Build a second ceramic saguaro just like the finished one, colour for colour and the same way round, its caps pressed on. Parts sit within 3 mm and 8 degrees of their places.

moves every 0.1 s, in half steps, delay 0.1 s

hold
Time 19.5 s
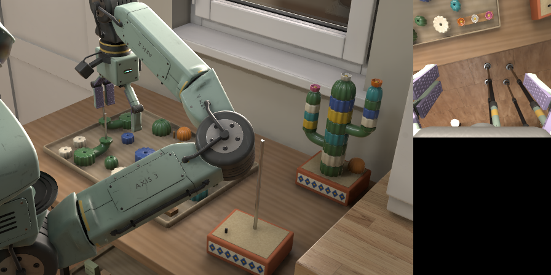C531 R460645513500600500560500420120e512623451

Re501506504
Re502516513
hold
hold
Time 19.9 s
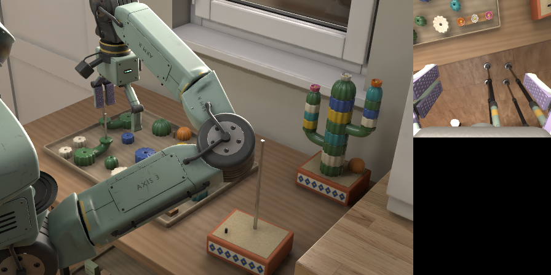C531 R460645513500600500560500420120e513625452

hold
hold
B500503502
B501509505
B502516508
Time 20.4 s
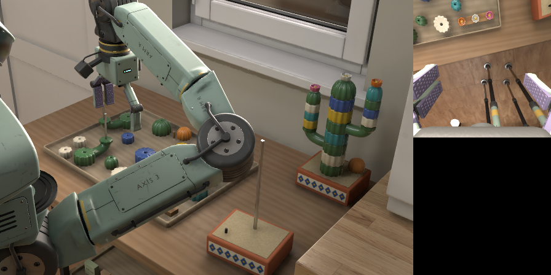C531 R458645514500600500560501420120e511625454

B503521511
B504526514
B504531517
B504534519
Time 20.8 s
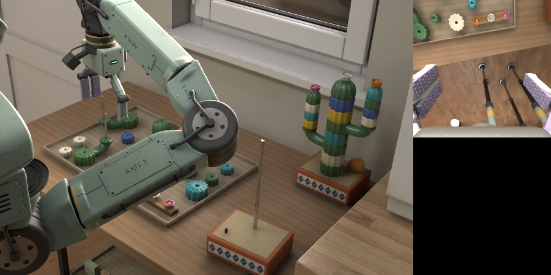C531 R448645526500600500564500423120e503625469

B505538521
B505540521
B505541522
B505542523
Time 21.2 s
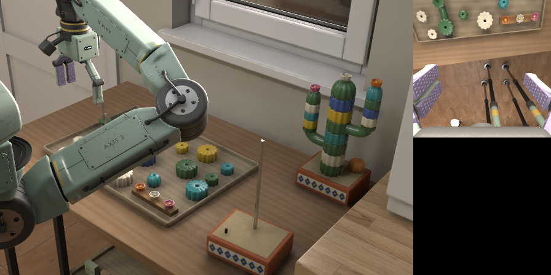C531 R430645545500600500568500427120e489625491

B505542523
B505540522
B505539521
B505535519
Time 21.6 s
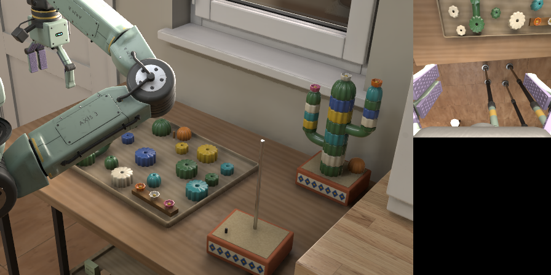C531 R413645561500600500573500431120e477625508

B504531517
B503527515
B503522512
B502517509
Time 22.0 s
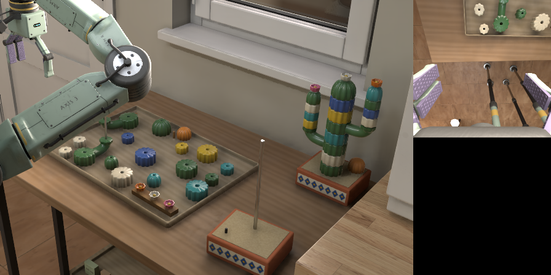C531 R396645574500600500576500435120e461625527

B501510506
B501504502
hold
hold
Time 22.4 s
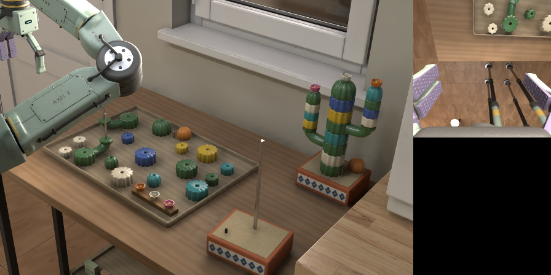C531 R394645576500600500577500436120e459625530

hold
hold
E493502
E471507
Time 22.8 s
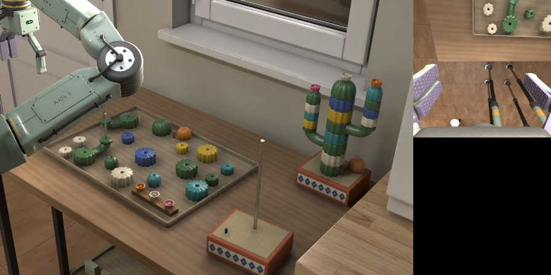C531 R394645576500600500577500436120e459625530

E440514
E415519
E409520
E427516
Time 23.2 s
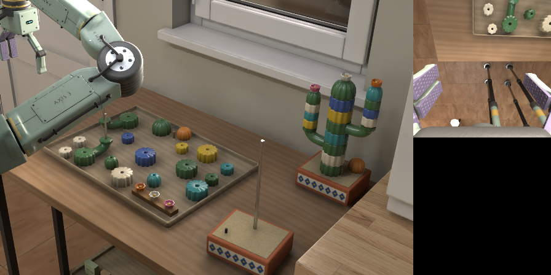C531 R394645576500600500577500436120e459625530

hold
hold
hold
hold
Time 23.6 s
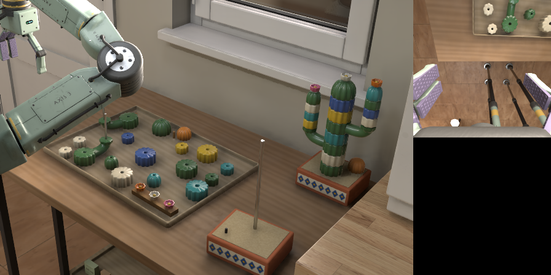C531 R394645576500600500577500436120e459625530

hold
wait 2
R519508506501504499500e507488480
R539518514504506496460e518478457
R559530521508510494460e521470438
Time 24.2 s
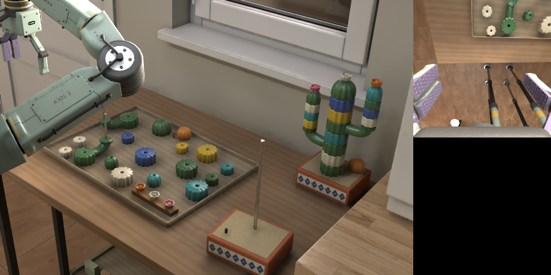C531 R398647578501600501575500434120e461623526

R575536527510514492460e524486441
R585540531511516491460e526512456
R588542534509516490460e524514462
R589544532509516490460e516492452
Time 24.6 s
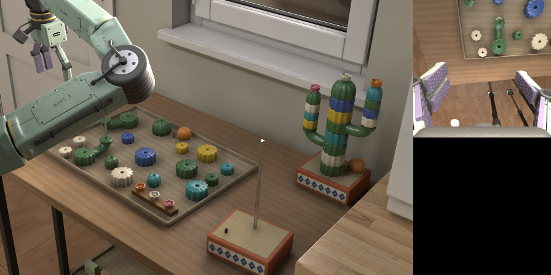C531 R415655584508599507567500426092e466623515

R592542532511516488460e513492455
R591540531511516488467e513506468
R591544533509516487500
R592544535509516487500
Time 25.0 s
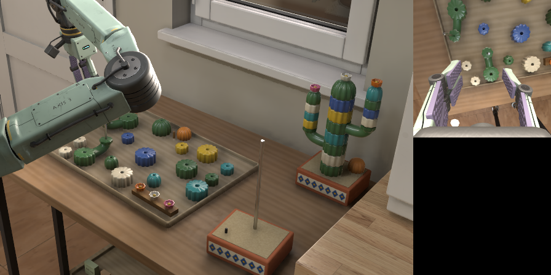C531 R435665591518598512558500418055e469624508

R591542533509516487500
R589544532509516487500
R589544532509516487500
R591544533509516487500
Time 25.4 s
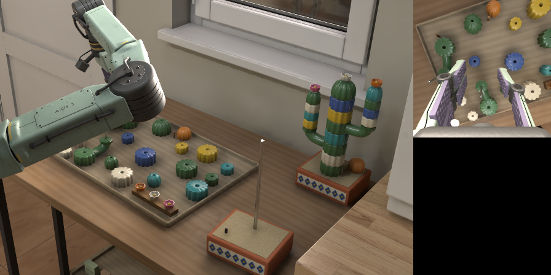C531 R454674598528595515548500412050e470627506

R591544533508516485500
R588544534506516487500
R587544532506516487500
R585546531506516484500
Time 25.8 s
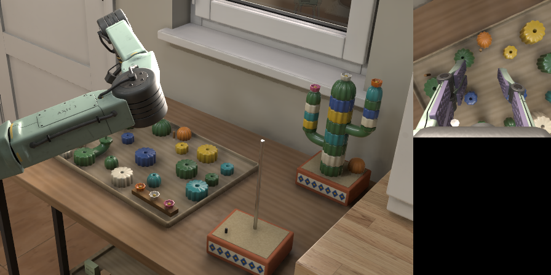C531 R472683604537592515538499407050e471631507

R578544530505514486500
R562538524505512488500
R546532517505510491500
R523516510
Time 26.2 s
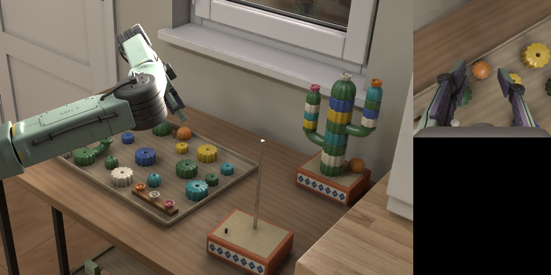C531 R488692610547587513527499404050e471636512

hold
R499500501
hold
R499500501499500501500
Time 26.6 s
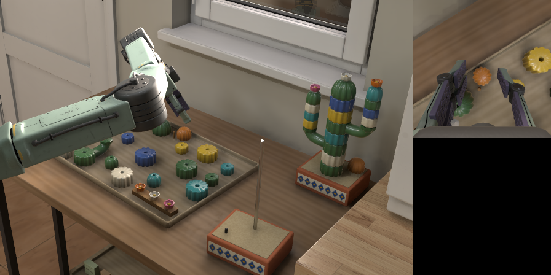C531 R489693611548587514527500404050e471636513

R500500500496500513500
R500498500493498526500
R501498501492498533500
R501498501490498534507
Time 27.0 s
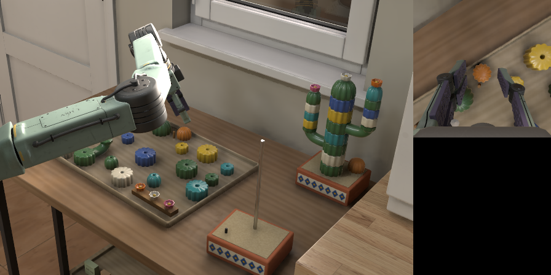C531 R489693611534594510528500404050e471638514

R503500500489498533500
R501500501489498533500
R503498503489498533500
R501500501492498530500
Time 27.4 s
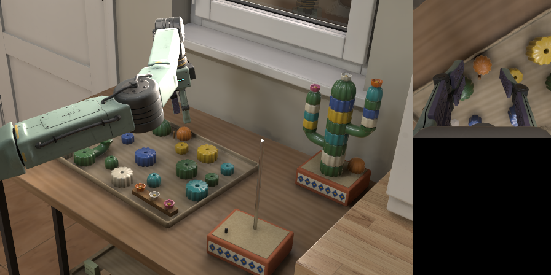C531 R490692611509600502530499405057e468641521

R500502500495498520500
hold
hold
hold
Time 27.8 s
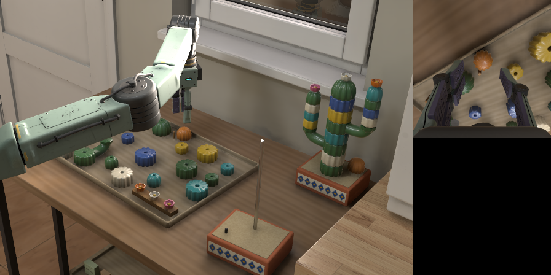C531 R489693611500600500531500405057e467643524

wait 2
R503500500
hold
R501500499
hold
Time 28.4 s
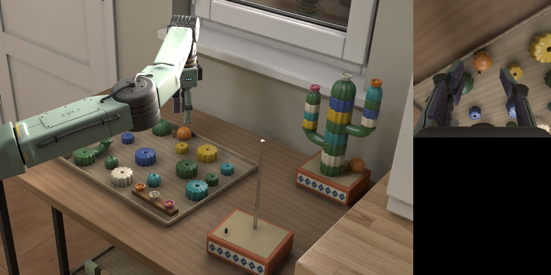C531 R490693611500600500531500405057e467642524

hold
R500516500500502500500
R500534500
R500546500
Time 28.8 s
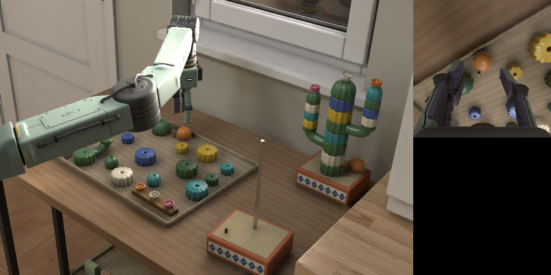C531 R490695611500600500530500405057e467644524

R499546501
R499540501
R500528500500502500473
R500516500
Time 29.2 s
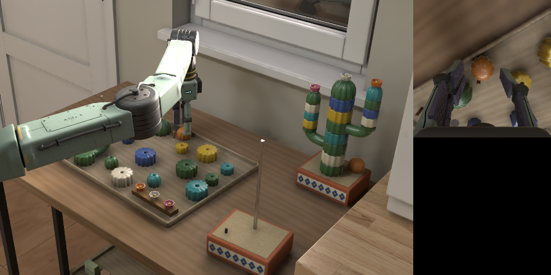C531 R490704611500600500530500404057e468648523

R500506500500500500500
hold
hold
hold
